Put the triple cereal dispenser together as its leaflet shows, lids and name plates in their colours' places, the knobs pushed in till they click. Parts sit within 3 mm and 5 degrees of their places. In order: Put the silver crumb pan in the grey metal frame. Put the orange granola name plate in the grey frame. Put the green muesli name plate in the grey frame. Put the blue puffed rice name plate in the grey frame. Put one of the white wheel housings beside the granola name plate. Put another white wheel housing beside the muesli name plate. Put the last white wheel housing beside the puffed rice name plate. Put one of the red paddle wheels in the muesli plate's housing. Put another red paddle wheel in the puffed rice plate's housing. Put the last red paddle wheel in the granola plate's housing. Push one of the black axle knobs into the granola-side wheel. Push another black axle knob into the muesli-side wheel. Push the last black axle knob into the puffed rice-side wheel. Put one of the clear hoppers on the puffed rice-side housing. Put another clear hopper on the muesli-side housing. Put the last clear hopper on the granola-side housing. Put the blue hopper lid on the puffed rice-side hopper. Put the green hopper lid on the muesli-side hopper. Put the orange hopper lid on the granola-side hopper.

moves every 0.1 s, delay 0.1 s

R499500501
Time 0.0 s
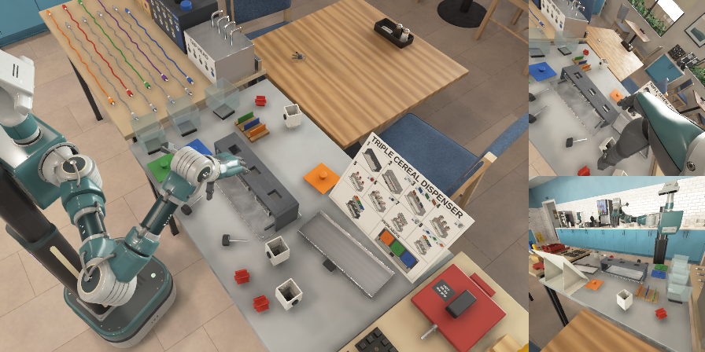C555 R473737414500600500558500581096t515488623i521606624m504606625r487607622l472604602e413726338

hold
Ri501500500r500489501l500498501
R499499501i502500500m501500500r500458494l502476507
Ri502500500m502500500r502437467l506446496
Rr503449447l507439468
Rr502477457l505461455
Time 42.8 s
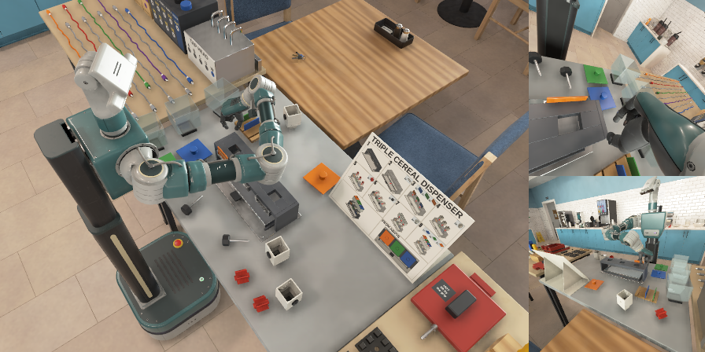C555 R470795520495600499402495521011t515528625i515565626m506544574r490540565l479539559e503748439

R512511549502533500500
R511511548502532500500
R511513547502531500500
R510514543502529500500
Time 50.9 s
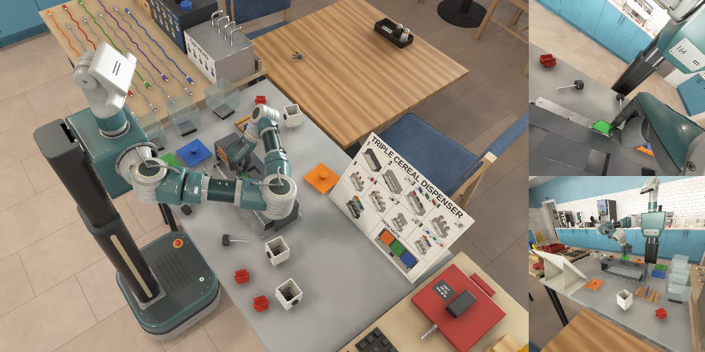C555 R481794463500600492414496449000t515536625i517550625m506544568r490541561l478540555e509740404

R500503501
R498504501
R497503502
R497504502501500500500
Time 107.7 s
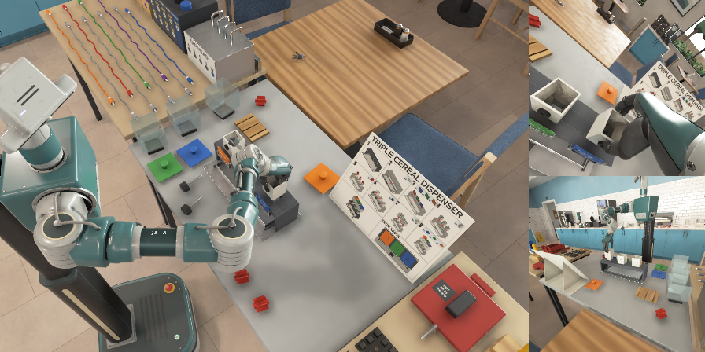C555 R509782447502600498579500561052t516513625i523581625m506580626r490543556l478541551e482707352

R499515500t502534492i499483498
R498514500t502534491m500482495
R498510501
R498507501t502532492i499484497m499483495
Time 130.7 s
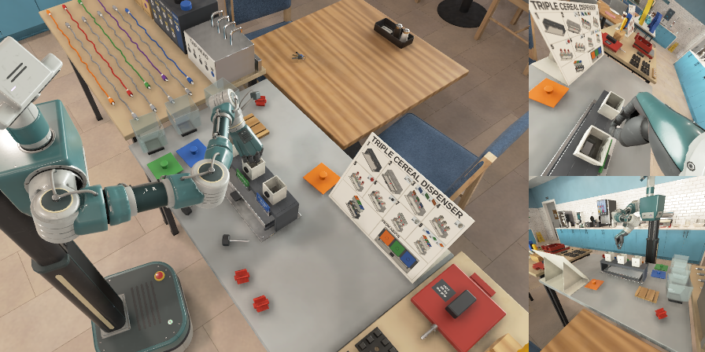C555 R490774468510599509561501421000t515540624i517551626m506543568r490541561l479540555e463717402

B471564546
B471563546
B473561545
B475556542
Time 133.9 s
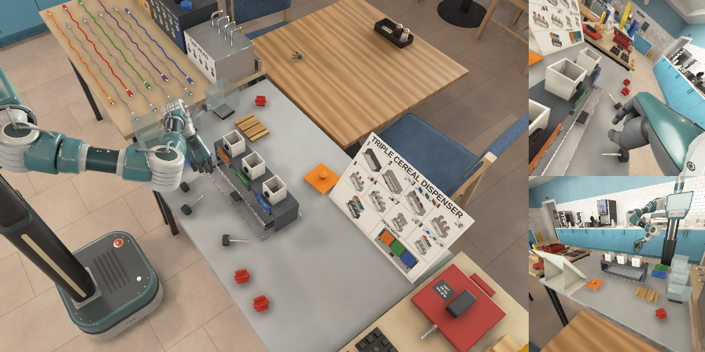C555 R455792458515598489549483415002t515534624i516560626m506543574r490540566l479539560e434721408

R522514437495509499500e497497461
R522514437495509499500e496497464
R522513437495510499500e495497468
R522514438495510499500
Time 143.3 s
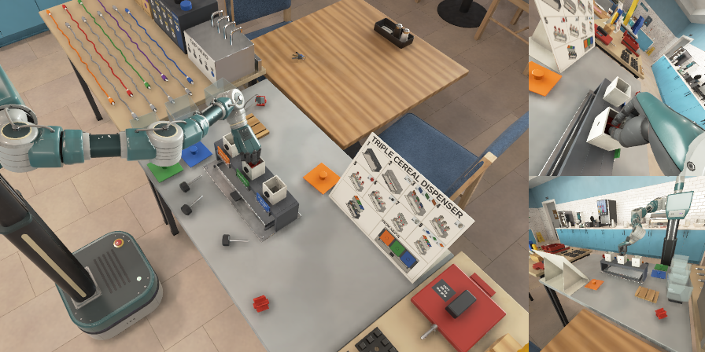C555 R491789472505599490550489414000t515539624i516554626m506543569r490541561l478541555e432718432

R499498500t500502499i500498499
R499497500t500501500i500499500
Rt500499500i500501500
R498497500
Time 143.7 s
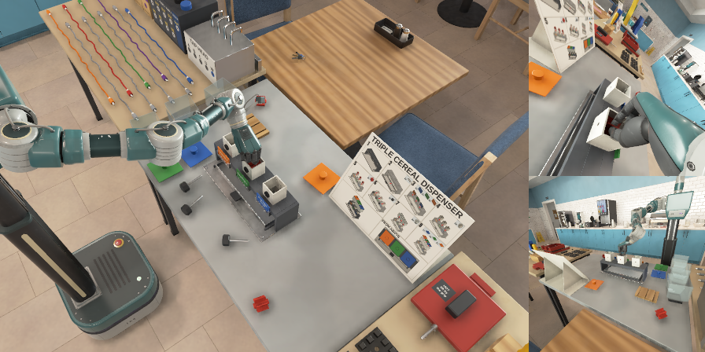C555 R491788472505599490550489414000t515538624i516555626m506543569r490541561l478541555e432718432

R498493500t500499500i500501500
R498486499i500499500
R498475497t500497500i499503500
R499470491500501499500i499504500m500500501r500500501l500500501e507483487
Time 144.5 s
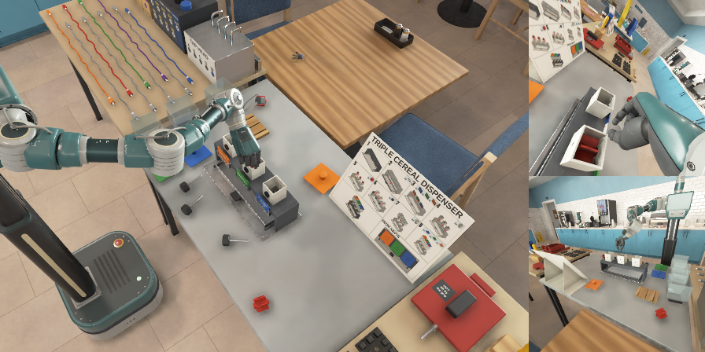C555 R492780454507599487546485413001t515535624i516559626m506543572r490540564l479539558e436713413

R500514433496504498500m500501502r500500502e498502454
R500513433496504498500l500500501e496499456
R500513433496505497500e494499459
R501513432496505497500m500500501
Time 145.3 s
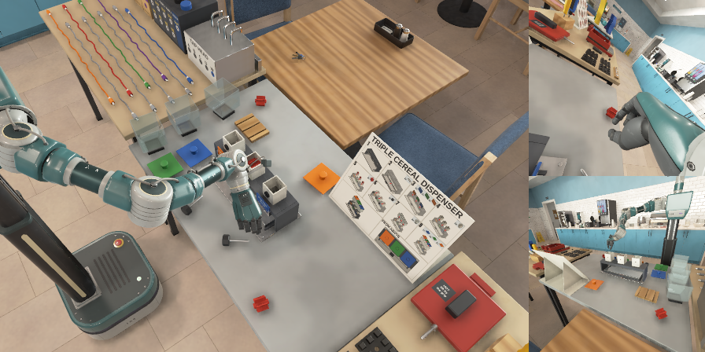C555 R495792400511596475533473410002t515535624i516560626m506544574r490540566l478539560e431713380

R501513433496505498500e490499477
R501516434496505498500e490501481
R500523442496504498500
R500529454497503498500
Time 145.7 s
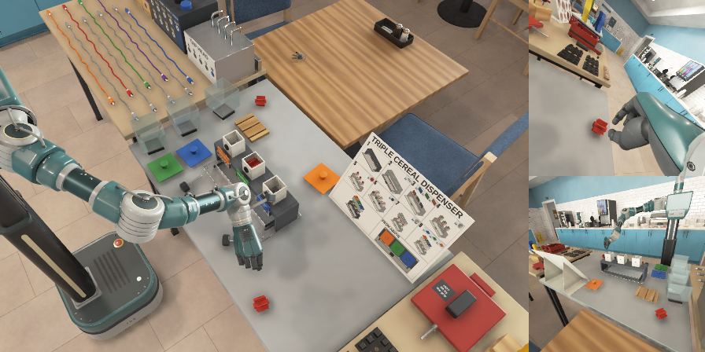C555 R496797376511595470527468409002t515535624i516560626m506544574r490540566l478539560e428713373

R499529474
R499525489
R498517498
R498510500
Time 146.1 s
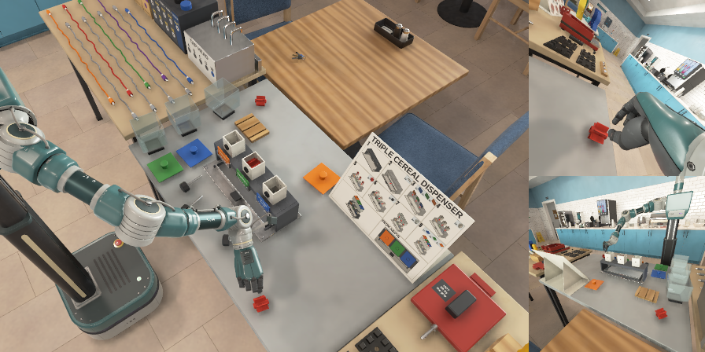C555 R497809366512594468525466409002t515535624i516560626m506544574r490540566l478539560e427718373

hold
hold
hold
R500508499
R502517496
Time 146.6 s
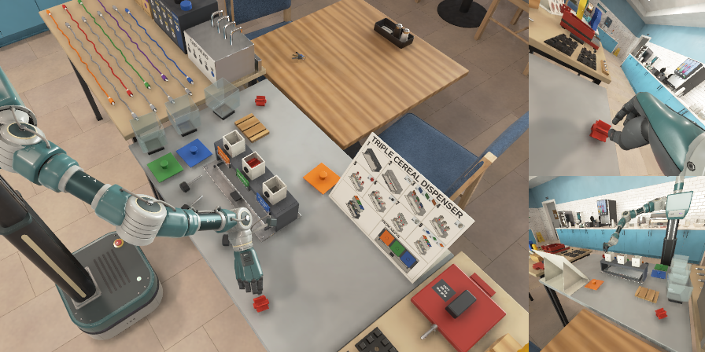C555 R497810366512594468525466409002t515535624i516560626m506544574r490540566l478539560e427721375

R502521495
R502518494
R500515494
R500513495
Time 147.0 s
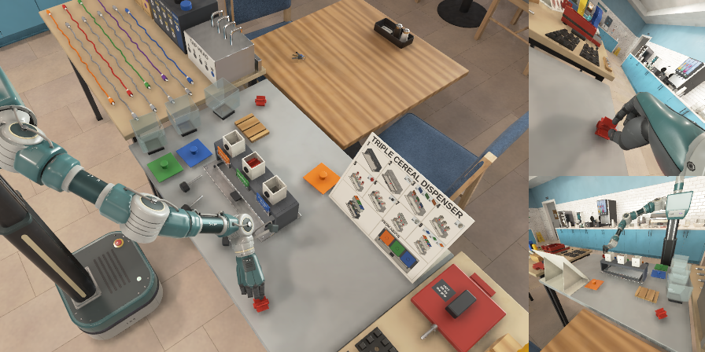C555 R498818364512594468525466409002t515535624i516560626m506544574r490540566l478539560e427726379

R500507497
hold
R498499500
Rt500503500i500497500
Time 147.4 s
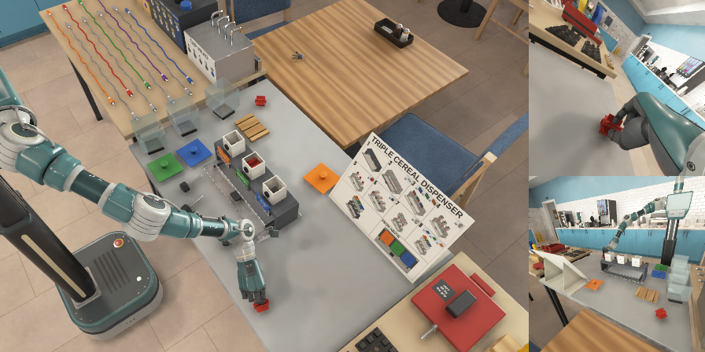C555 R498822363512594468525466409002t515535624i516560626m506544574r490540566l478539560e426729382

Rt500505500i500494500
Rt500501500
Rt501503499i501496498m500500499l500500499
Rt501503499i501497498m500500497r500501498l500500498
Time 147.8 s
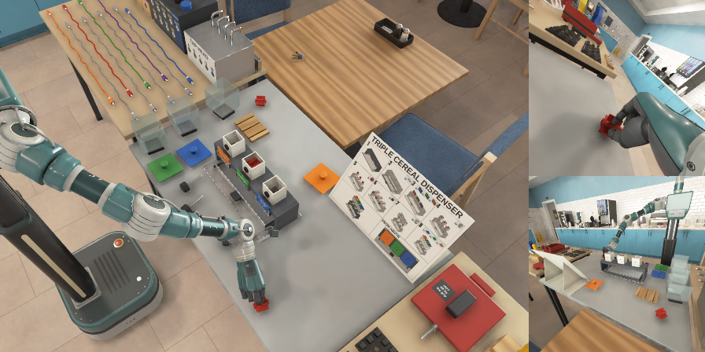C555 R498822363512594468525466409000t515537625i516556626m506544574r490540566l478539560e426729381

Rt500506499i501496499r500500497l501500497
Rt500505499m500500497r500500497
Ri500496499m500500497r500500497l501501498
Rt500503499r500501498l500501498
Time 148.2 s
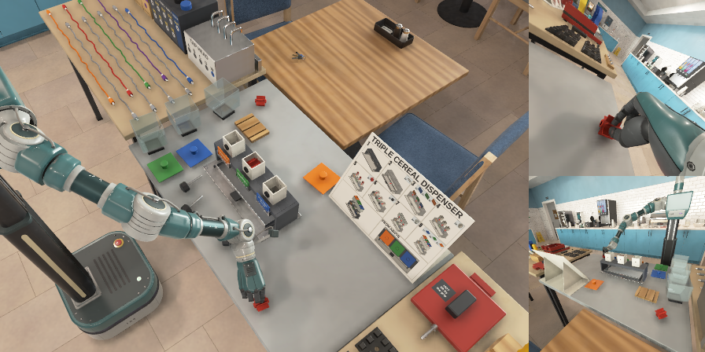C555 R498822363512594468525466409000t515539624i517554626m507544570r490540562l479539556e426729382

Rm500500498
R498495500r500501499
R498489500
R499480500e503486492
R498473500
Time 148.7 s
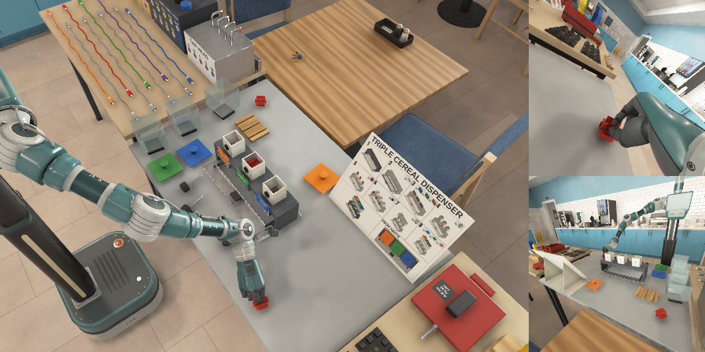C555 R498819363512594468525466409000t515539624i516554625m507544568r490541561l479540555e427726379

R498472500
R498478500
R499486501
R499493501
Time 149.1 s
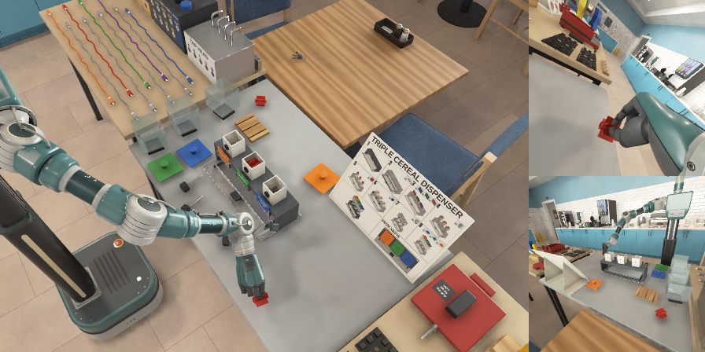C555 R498810363512594468525466409000t515539624i516554625m507544568r490541561l479540555e427720374

hold
hold
R498489501
R499478505
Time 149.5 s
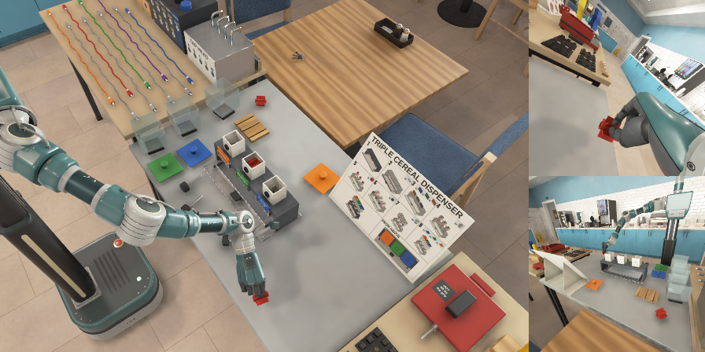C555 R498809363512594468525466409000t515539624i516554625m507544568r490541561l479540555e426719373

R502467517502499501500
R504464533503497502500
R506465548505496503500
R507470557506495503500e510489515
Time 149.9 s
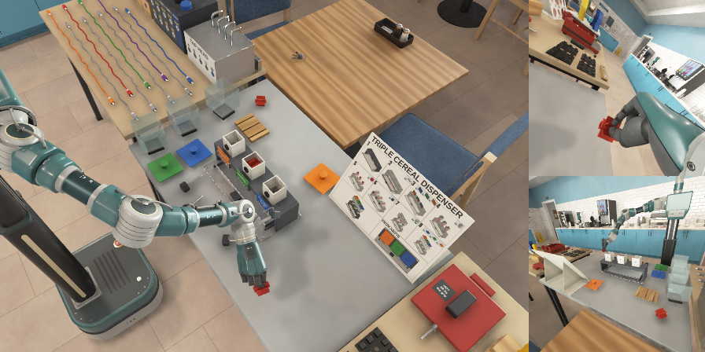C555 R500797372511595471528469409000t515539624i516554625m507544568r490541561l479540555e427713371

R509473561507494503500
R509474562506494503500
R509475561507495504500
R509476561506495504500
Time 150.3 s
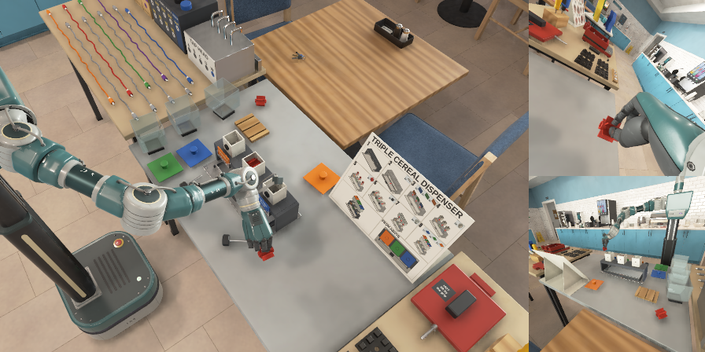C555 R503786396508598480536479409000t515539624i516554625m507544568r490541561l479540555e432710380

R509475561506494504500
R508475562506494504500e511493536
R508474561507494504500e512492540
R509475561507494504500e510493544
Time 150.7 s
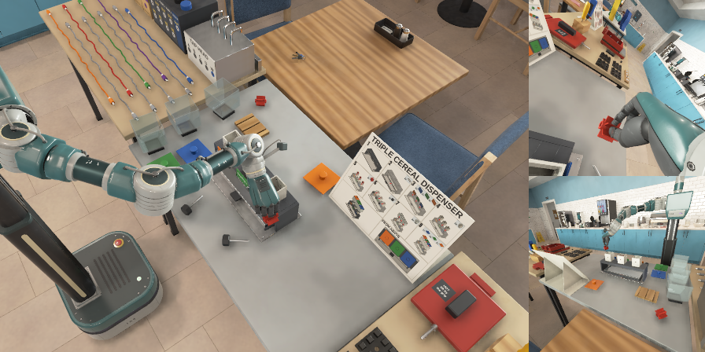C555 R507777421503599489544489411000t515539624i516554625m507544568r490541561l479540555e436707394

R508480557506495504500
R507486551505496503500
R504498535503497502500
R501507520502498501500
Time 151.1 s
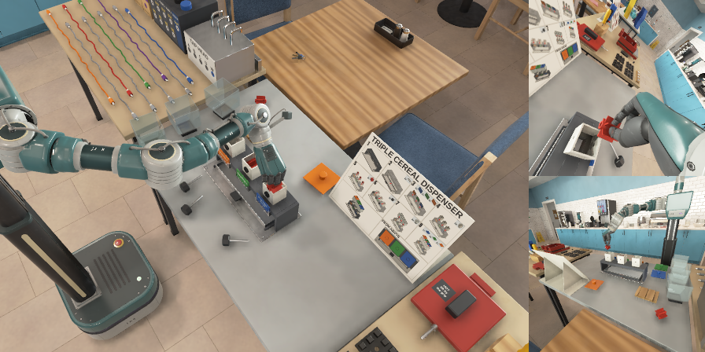C555 R509770441499600496550498413000t515539624i516554625m507544568r490541561l479540555e437706407

R499511507
R499508501
hold
R498500500
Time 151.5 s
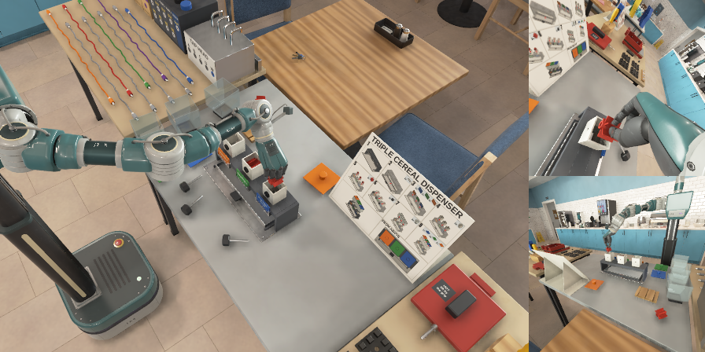C555 R510774446497600498551500414000t515539624i516554625m507544568r490541561l479540555e437708413

hold
hold
hold
R497502501497500498500
R496506503495500496500
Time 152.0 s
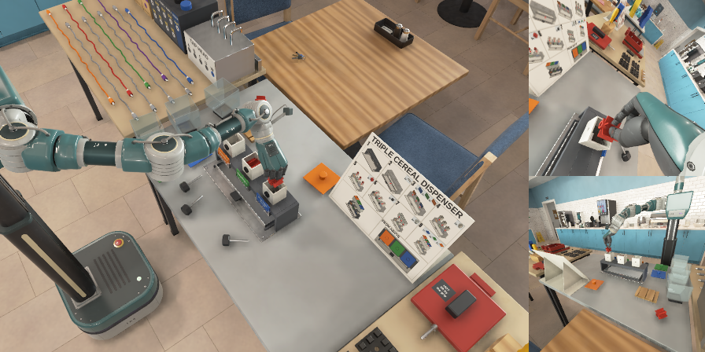C555 R510774446498600498551500414000t515539624i516554625m507544568r490541561l479540555e437709413

R495511504494500496500
R496515502495500497500
R497519500
R498520499
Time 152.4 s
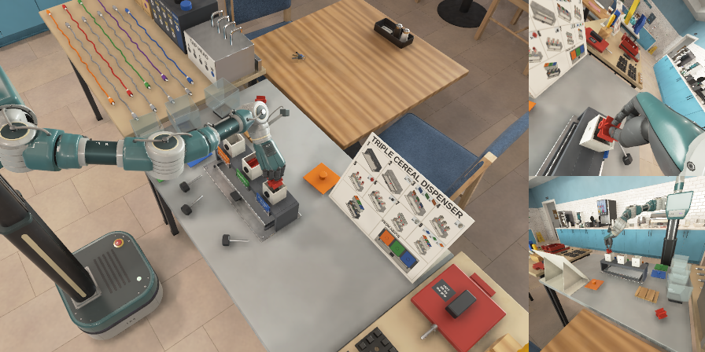C555 R509779447502600491551491415000t515539624i516554625m507544568r490541561l479540555e436712417

R498519500
R498518500
R498514500
R498509500
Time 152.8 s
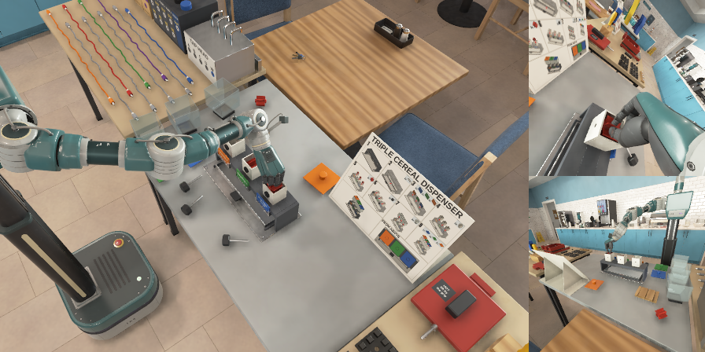C555 R509787447502600491551491414000t515539624i516554625m507544568r490541561l479540555e435716419

R498503501
R498501500
hold
hold
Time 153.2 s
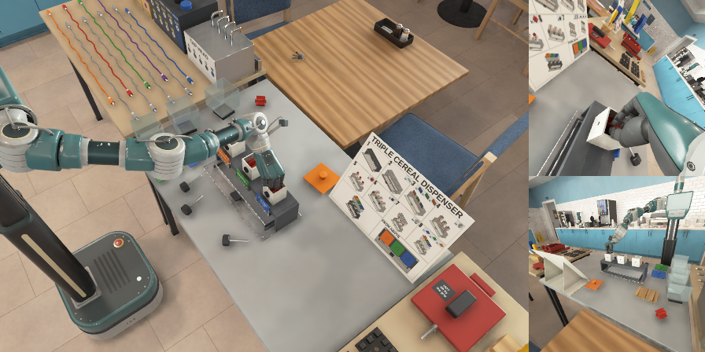C555 R510789447503600491551491414000t515539624i516554625m507544568r490541561l479540555e435717420

hold
R498497500t500502500i500498500
Rt501500500i500499500
R498497500t500499500i500501500
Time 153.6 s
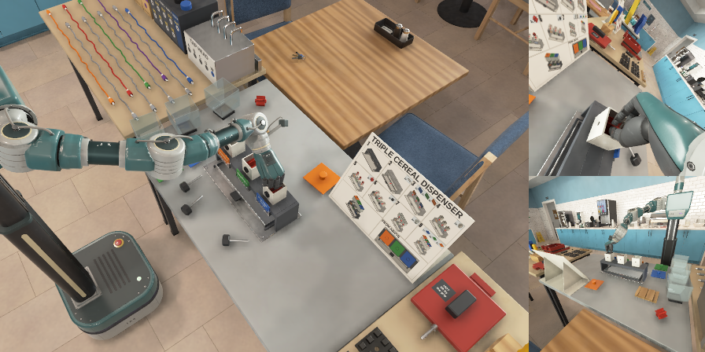C555 R510789447503600491551491414000t515539624i516554626m507544568r490541561l479540555e435717420

R498497500t500501500i500499500
R498494500t500500499i500500499
R498489500t500499500i500501500
R498480500t500492500i499508499m500500501r500500501l500500501e503488496
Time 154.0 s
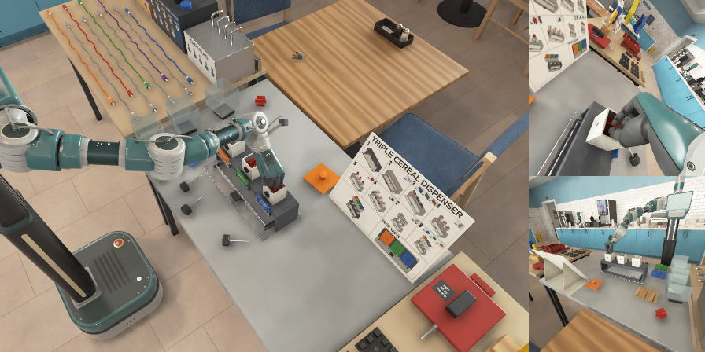C555 R509787447503600491551491414000t515538624i516555625m507544568r490541561l479540555e435716419

R498474500t500489500i499511500m500500502r500500502l500500502
R498473500t500493500i499508500m500500502
R498479500m500500502r500500502l500500502
R498487500m500500502r500500502
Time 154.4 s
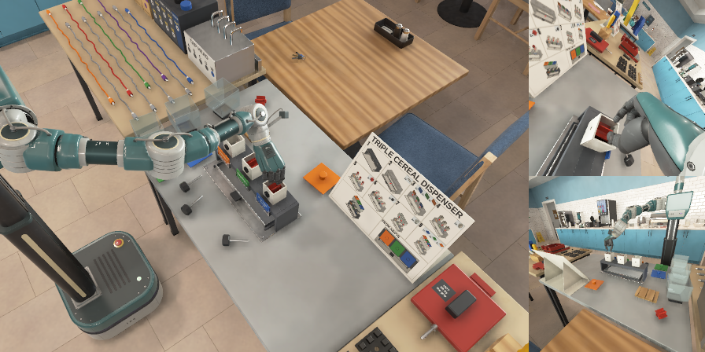C555 R509778447503600491551491415010t515529624i515564625m507544571r490541563l478540557e437711416

Rm500500502r500500502
Rm500500502l500500501
Rm500500502r500499501
Rr500499501
Rl501499501 B501499503
B504495510
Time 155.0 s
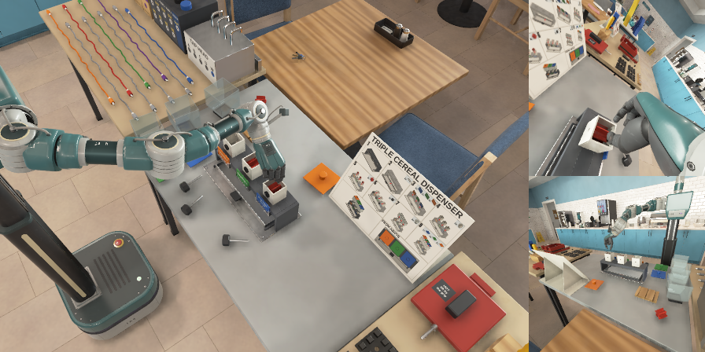C555 R510776447503600491551491414010t515529624i515565625m507543574r490540566l478540559e437710416

B509490522
B514485535
B519480547
B524476557
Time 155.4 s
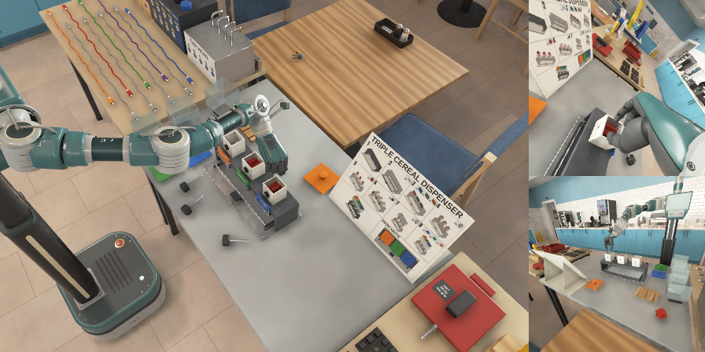C555 R514776459503600491557491418010t515529624i515565625m507543574r490540566l479539559e445710425

B528472566
B531470574
B533468580
B535467583
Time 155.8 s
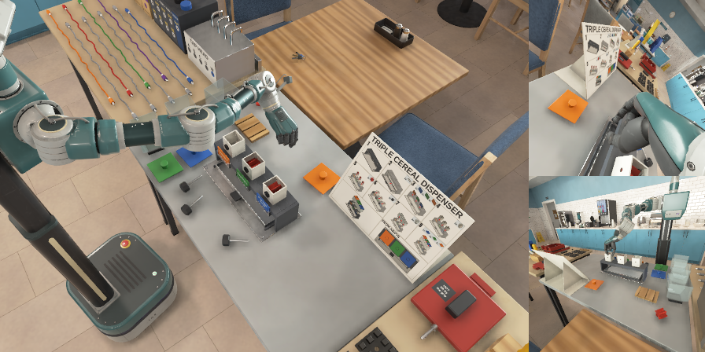C555 R521777488505600492569491428010t515529624i515565625m507543574r490540566l479539559e457710441

B536465585
B536465585
B535466584
B534468580
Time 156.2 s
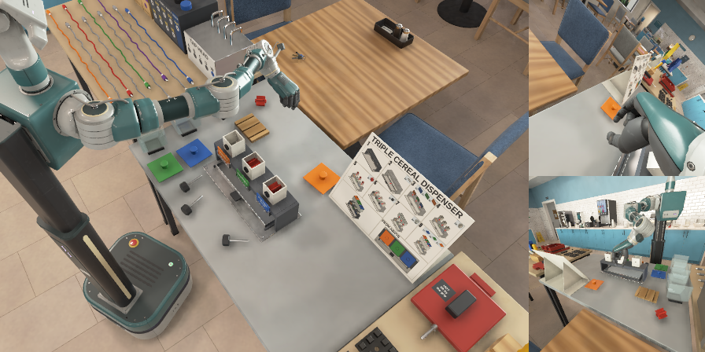C555 R522777533506600493584491446010t515529624i515565625m507543574r490540566l479539559e471710472

B532470575
B528473567
B524476558
B519480548
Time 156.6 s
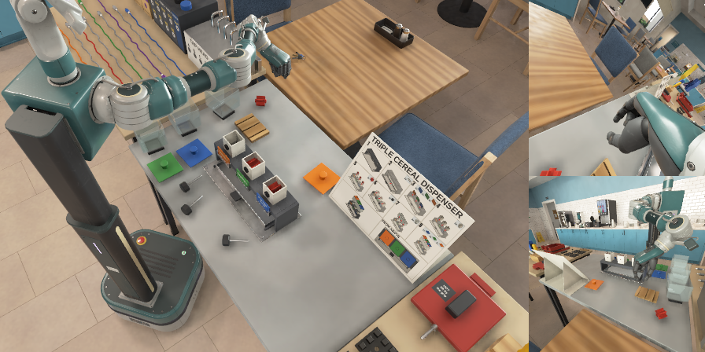C555 R513777576508600494594491467010t515529624i515565625m507543574r490540566l479539559e478710507

B515484538
B510489526
B505494513
hold
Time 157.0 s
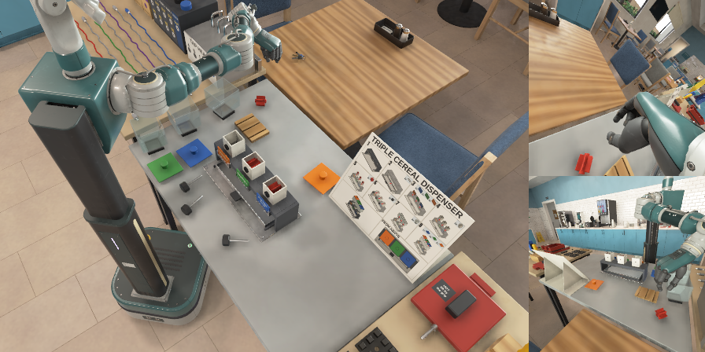C555 R507777593508600495597491476010t515529624i515565625m507543574r490540566l479539559e478710519

hold
hold
hold
hold
